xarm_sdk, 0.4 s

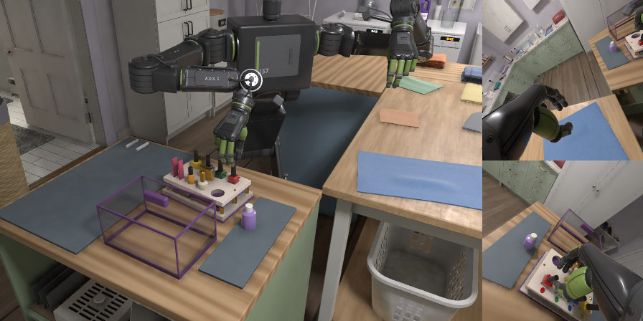R 424 -236 141, 1 -1 -100, 68 -73 1, 24, tips 15 27 124, 24 66 125, 6 66 125, -10 41 64, -21 39 58. L 400 250 325, 1 0 -100, -91 42 -1, 32, tips 15 -23 124, 24 -70 125, 7 -70 125, -10 -41 66, -21 -39 60. Base. Camera 1366 -479 698, -83 23 -50, 26 96 1
right.set_servo_cartesian([423.7, -236.5, 141.0, 179.3, 0.1, 42.8])
right.set_gripper_position(216)
right.move_thumb(15.5, 27.0, 124.4)
right.move_index(23.7, 66.3, 124.9)
right.move_middle(6.4, 66.4, 125.1)
right.move_ring(-10.4, 40.9, 64.0)
right.move_little(-21.3, 39.3, 57.7)
left.set_servo_cartesian([399.8, 250.0, 324.6, -179.6, 0.1, -115.0])
left.set_gripper_position(285)
left.move_thumb(15.3, -23.2, 123.9)
left.move_index(24.1, -70.4, 125.2)
left.move_middle(6.6, -70.4, 125.2)
left.move_ring(-10.4, -40.6, 66.3)
left.move_little(-21.5, -38.7, 60.0)
base.move(0.0, 0.0, 0.0)

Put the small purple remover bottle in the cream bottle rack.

right.set_servo_cartesian([424.7, -236.0, 147.1, 179.4, 0.2, 42.9])
right.set_gripper_position(218)
right.move_thumb(15.5, 27.1, 124.4)
right.move_index(23.6, 66.3, 125.0)
right.move_middle(6.4, 66.3, 125.1)
right.move_ring(-10.4, 39.9, 65.6)
right.move_little(-21.7, 39.5, 58.8)
left.set_servo_cartesian([399.9, 250.3, 324.3, -179.6, 0.0, -115.0])
left.move_thumb(15.4, -23.2, 123.8)
left.move_index(24.0, -69.8, 125.1)
left.move_middle(6.5, -69.6, 125.2)
left.move_ring(-10.4, -40.7, 65.9)
left.move_little(-21.3, -38.7, 60.0)
base.move(-0.2, -0.1, 0.0)
